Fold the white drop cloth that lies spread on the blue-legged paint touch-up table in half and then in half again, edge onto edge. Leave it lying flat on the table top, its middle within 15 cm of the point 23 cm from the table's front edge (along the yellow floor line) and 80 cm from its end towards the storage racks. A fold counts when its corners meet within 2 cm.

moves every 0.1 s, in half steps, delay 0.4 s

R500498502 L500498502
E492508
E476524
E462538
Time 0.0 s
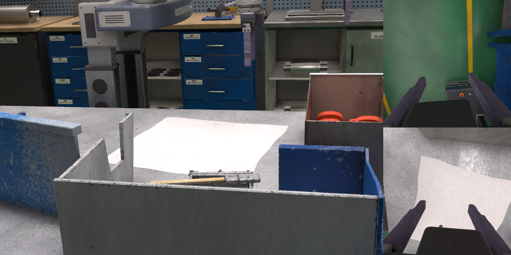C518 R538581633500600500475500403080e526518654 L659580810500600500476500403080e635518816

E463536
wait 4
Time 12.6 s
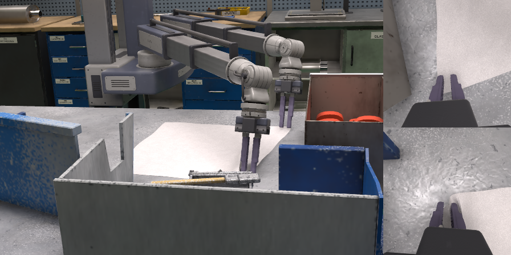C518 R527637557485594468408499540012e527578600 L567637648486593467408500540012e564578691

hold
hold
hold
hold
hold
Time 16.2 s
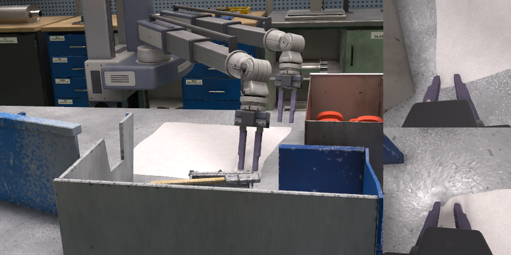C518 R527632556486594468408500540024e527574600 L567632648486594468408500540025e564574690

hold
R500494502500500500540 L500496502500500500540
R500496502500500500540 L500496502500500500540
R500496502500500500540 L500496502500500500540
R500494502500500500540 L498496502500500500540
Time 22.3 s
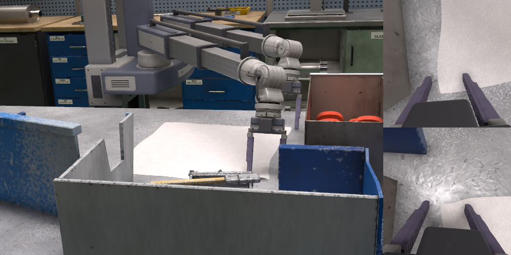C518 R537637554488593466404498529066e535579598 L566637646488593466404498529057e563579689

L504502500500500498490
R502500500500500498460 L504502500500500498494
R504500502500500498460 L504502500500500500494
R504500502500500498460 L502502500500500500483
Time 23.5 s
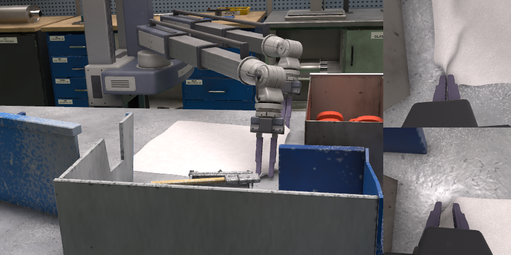C518 R538637555489593466404499529024e535579599 L566637646488593466404498529002e563579689

R502500500502500500493
hold
hold
R502500498500500498500
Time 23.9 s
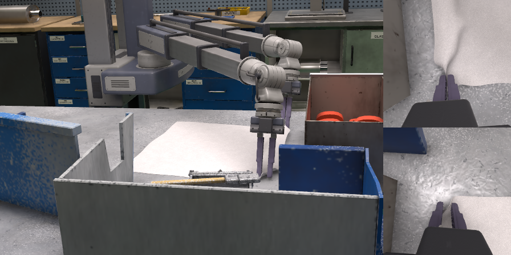C518 R537637555488593466404499529013e535579599 L566637646488593466404498529002e563579689

hold
hold
hold
hold
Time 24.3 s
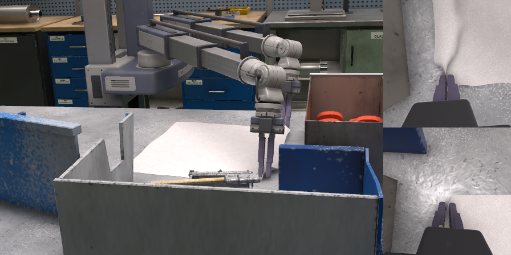C518 R537637555488593466404499529007e535579599 L566637646488593466404498529002e563579689

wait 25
R502500498500500500513
hold
hold
hold
hold
hold
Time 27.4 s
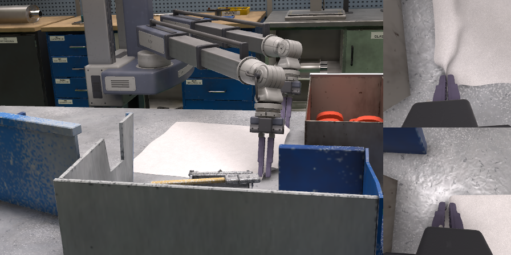C518 R537637555489593466404499529007e535579599 L566637646488593466404498529002e563579689

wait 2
R500498500 L504498500
R500486500e500484498 L504486500e498484496
R500468500e500468496 L502470500e500468496
R500456500500500500500e500460496 L500458500e498460496
R500460502e500466498 L500462502e500466498
Re500482498 Le500482498
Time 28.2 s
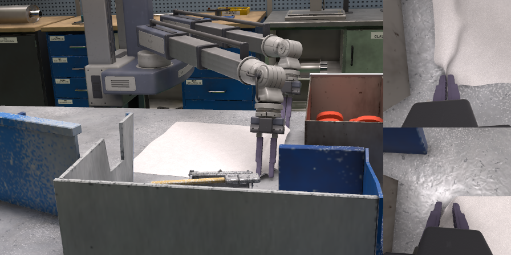C518 R538637555489593466404499529019e535579599 L566637646488593466404498529002e563579689

L500492502
R500496502
hold
hold
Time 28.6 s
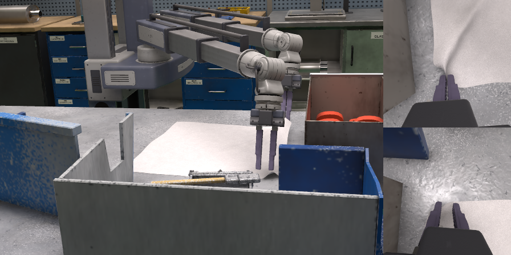C518 R537631554489593466404499529020e535573599 L566631645488593466404499529002e563573689

R500494502500500500522
hold
hold
hold
hold
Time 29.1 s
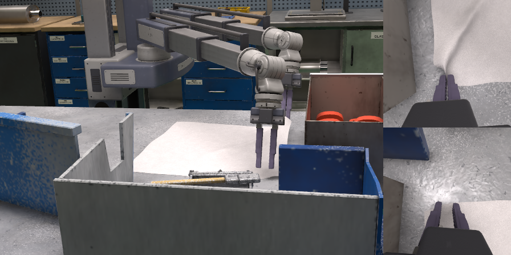C518 R538631554489593466404499529020e535572599 L566631645488593466404499529002e563572689

hold
hold
hold
hold
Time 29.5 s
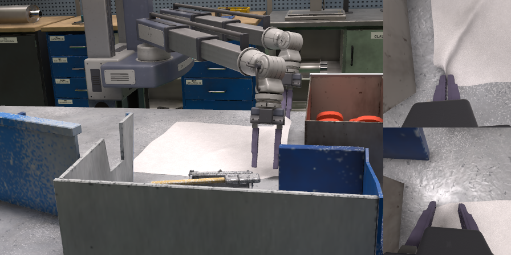C518 R538631554489593466404499529042e535572599 L566631645488593466404499529002e563572689

R502494504
R521494512500500498500 L500490502494500501500
R538494518 L500486502490500503500
R534494517500498498500 L500488504492500503500
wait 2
L500496500
hold
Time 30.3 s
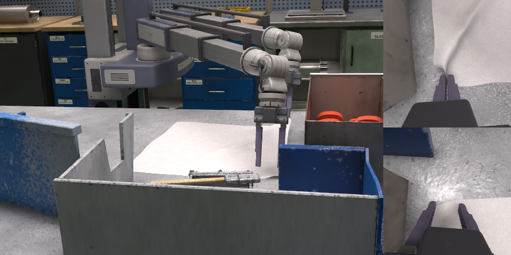C518 R542631556490594466404500529042e538572600 L567630645488592463404499529002e563572691

hold
hold
R500504502e500510498 L500506502e500510500
R500520502e500526498 L500522502e500526500
R500532500e500538498 L500534502e500538500
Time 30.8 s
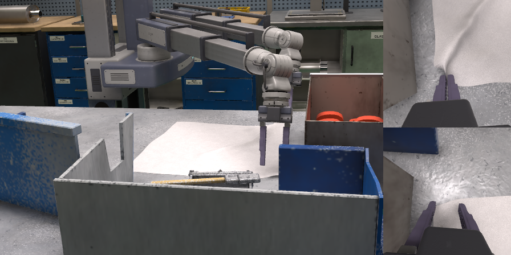C518 R543631557490594466404500528042e539572601 L567630645487592462404499529002e563572692

R500532500e500536498 L500532502e500536500
R498518502e500522498 L498518502e500522500
hold
hold
L502500498
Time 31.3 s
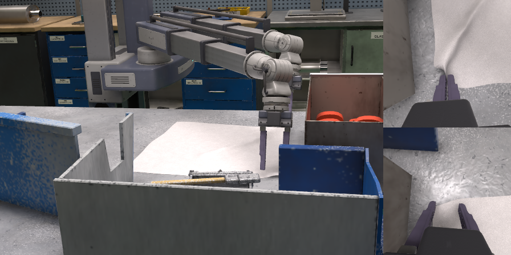C518 R543635557490594466404500528042e539576601 L567634645487592462404499529002e563576692

hold
R500500500
L500498500
hold
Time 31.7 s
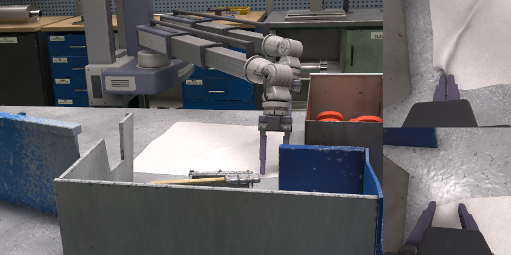C518 R543637557490593466404500528042e539579601 L566636646487592462404499529002e563579692

hold
R500498500498500500500
R500488500486500503500
R500476502477500506500
R502476520480500506500
R503488534
R503506528510500497500
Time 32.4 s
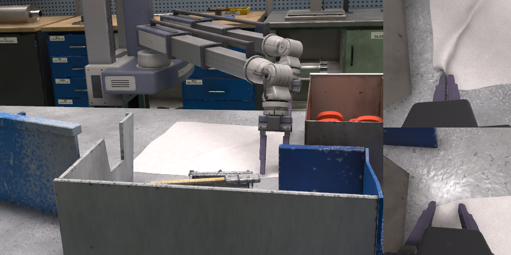C518 R543637557490593466404500528042e539579601 L566636646487592462404499529002e563579692

R501518512523500492500
R500514500520500494500
R500504500
hold
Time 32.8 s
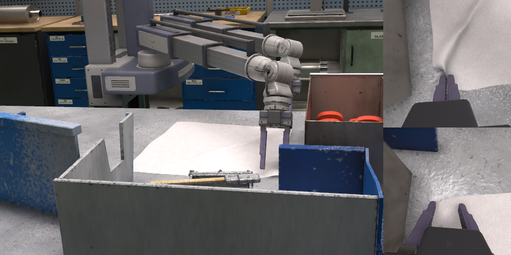C518 R543635560487589456404500528042e540579610 L566636645487592462404499529002e563579692

hold
R500500502502500500490
R500500502502500500490
R500500502500500500490
